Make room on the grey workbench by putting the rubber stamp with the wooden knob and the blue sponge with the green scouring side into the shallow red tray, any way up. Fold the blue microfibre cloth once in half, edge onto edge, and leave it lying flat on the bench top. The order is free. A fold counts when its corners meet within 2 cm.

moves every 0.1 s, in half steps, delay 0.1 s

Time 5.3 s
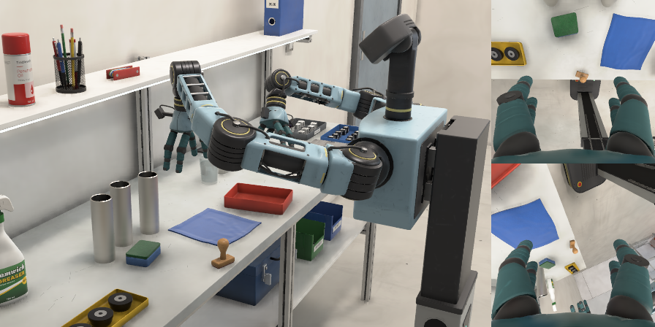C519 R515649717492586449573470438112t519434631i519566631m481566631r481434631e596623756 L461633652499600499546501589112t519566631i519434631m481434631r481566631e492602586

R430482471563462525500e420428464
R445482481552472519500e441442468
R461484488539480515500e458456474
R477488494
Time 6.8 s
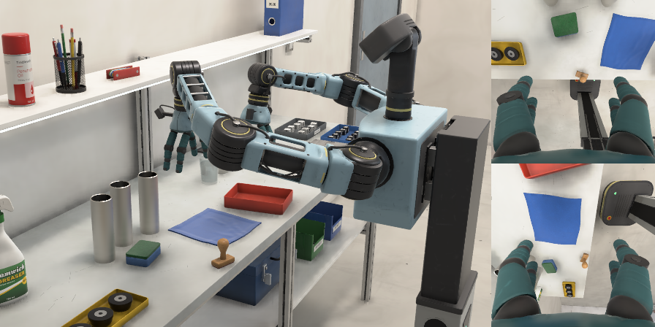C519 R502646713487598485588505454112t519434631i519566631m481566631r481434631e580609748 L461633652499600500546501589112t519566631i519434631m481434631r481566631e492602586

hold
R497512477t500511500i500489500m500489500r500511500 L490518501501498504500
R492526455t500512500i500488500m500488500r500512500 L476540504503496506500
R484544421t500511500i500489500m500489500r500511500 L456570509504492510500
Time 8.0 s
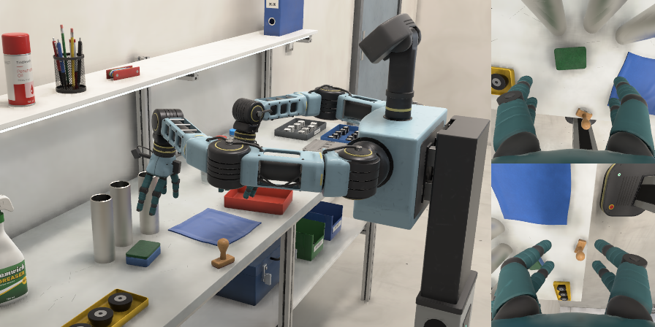C519 R492666677487598485588504454060t519462631i519539631m481539631r481461631e561615734 L440666657483598505535501594112t519566631i519434631m481434631r481566631e490614590

R472568377t500501500i500497500m500497500r500503500 L445600512507490518500
R478556401t500508499i500488498m500488498r500513499 L457586508
R484542426t500498500i500502500m500502500r500498500 L470566507504496510500
R492528455 L484542504
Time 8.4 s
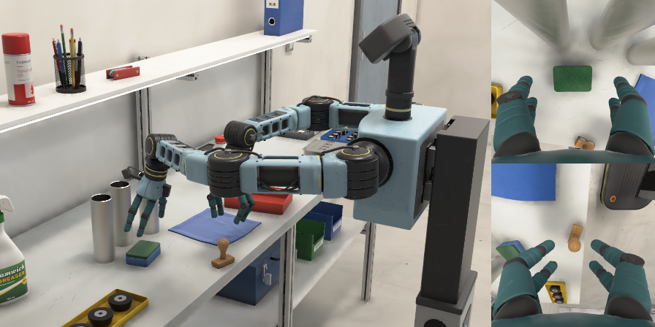C519 R487676658487598485588504454047t519468631i519531631m481531631r481469631e552619720 L431681659475597507530501595112t519566631i519434631m481434631r481566631e491621594

hold
hold
hold
hold
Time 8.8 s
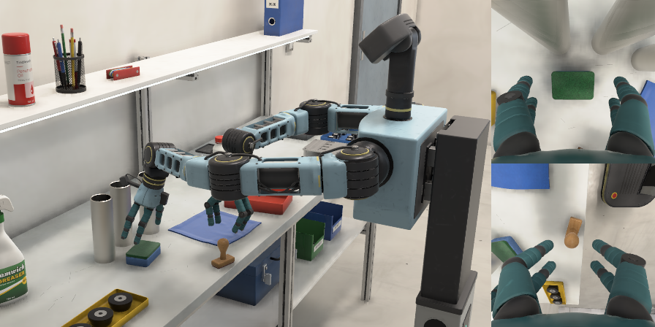C519 R486679654487598485588505453055t519465631i519535631m481536631r481464631e550621715 L429685659473596508530501596112t519566631i519434631m481434631r481566631e491624595

hold
hold
R503498503 L506498500
L506496500
hold
L506496500
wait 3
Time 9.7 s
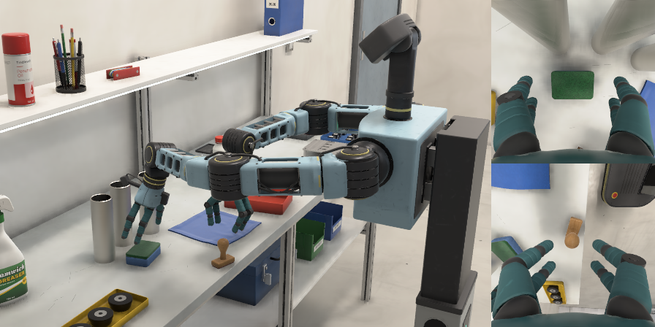C519 R486679654487598485588505453055t519465631i519535631m481536631r481464631e550621715 L429684659473596508530501596112t519566631i519434631m481434631r481566631e491624595

R500518503 L503522500
R497538503 L506548500
R494558500 L506574500
R492568497 L506586500
R493564496 L503582500500500500500
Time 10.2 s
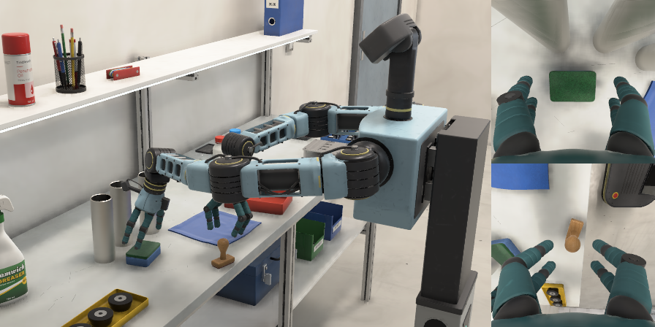C519 R486683655487598485588505453055t519465631i519535631m481536631r481464631e550623715 L429690659473596508530501596112t519566631i519434631m481434631r481566631e491626596

R496556496 L504568501
R497536497 L504544499
R501520499
L504508499
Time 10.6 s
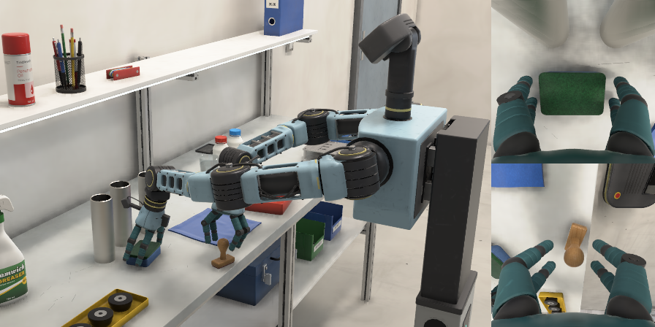C519 R484692654487598485588504453055t519465631i519535631m481536631r481464631e549628712 L429701660473596508530501596112t519566631i519434631m481434631r481566631e493631599

hold
hold
hold
Rt500505500i500495500m500495500r500505500 Lt500494500i500506500m500506500r500494500
Lt500488500i500512500m500512500r500488500
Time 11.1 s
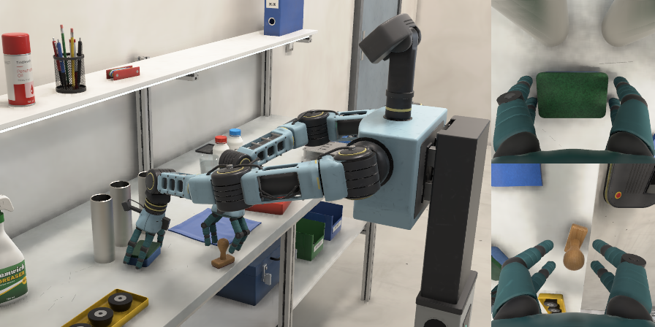C519 R484693654487598485588505453055t519465631i519535631m481536631r481464631e549628712 L429703659473596508530501596112t519566631i519434631m481434631r481566631e493632599

Rt500505500i500495500m500495500 Lt500488500i500512500m500512500r500488500
Rt500505500i500495500m500495500r500505500 Lt500489500i500511500m500511500r500489500
Rt500505500i500495500m500495500r500505500 Lt500495500i500504500m500504500r500496500
Rt500505500i500495500m500495500r500505500 Lt500495500i500507501m500507501r500493501
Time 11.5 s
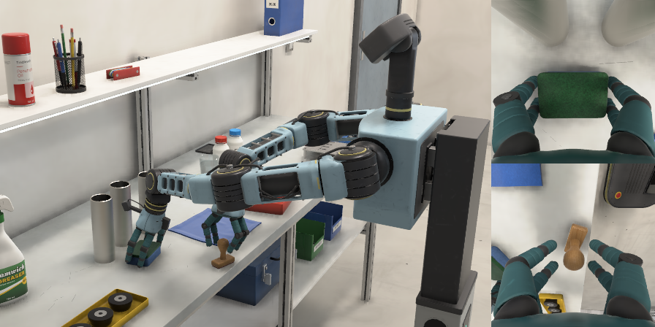C519 R484693654487598485588505453044t519470631i519531631m481531631r481469631e549628712 L429703659473596508530501596091t519553631i519446631m481446631r481554631e493632599

Rt500505500i500495500m500495500r500505500 Lt500489501i500516501m500516501r500484501
Rt500504500i500495500m500495500r500505500 Lt500485500i500524500m500524500r500476500
Rt500504500i500495500m500495500r500505500 Lt500486500i500523499m500523499r500477499
Rt500504500i500495500m500495500r500505500 Lt500486499i500521498m500521498r500479498
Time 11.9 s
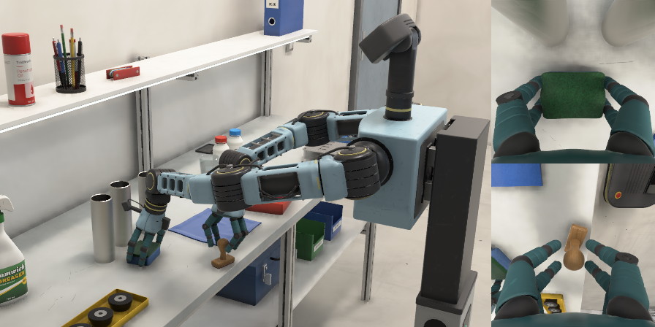C519 R484693654487598485588505453034t519476631i519526631m481526631r481474631e549628712 L429703659473596508530501596079t519547632i519452632m481452632r481548632e493632599

Rt500504500i500495500m500495500r500505500 Li500514498m500515498r500485498
Rt500504500i500495500m500495500r500504500 Li500510498m500511498r500489498
Rt500504500i500495500m500495500r500504500 Li500507499m500508499r500491499
Rt500504500i500495500m500495500r500504500 Li500506499m500506499r500494499
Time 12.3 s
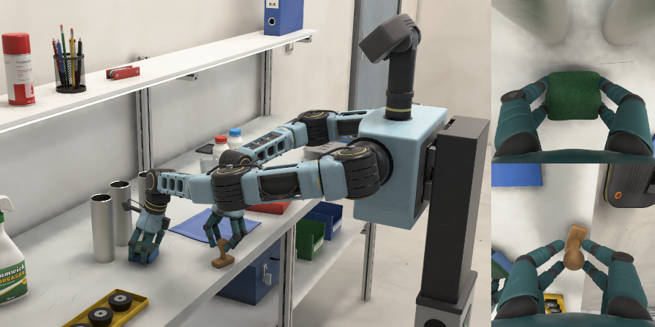C519 R484693654487598485588505453022t519481631i519519631m481520631r481480631e549628712 L429703659473596508530501596057t519537631i519464631m481464631r481537631e493632599

Rt500504500i500495500m500495500r500504500 Lt500495500i500504500m500504500r500495500
Rt500504500i500495500m500495500r500504500 Lt500496500i500503500m500503500r500496500
Rt500504500i500495500m500495500r500504500 Lt500497500i500503500m500503500r500496500
Rt500504500i500495500m500495500r500504500 Lr500496500
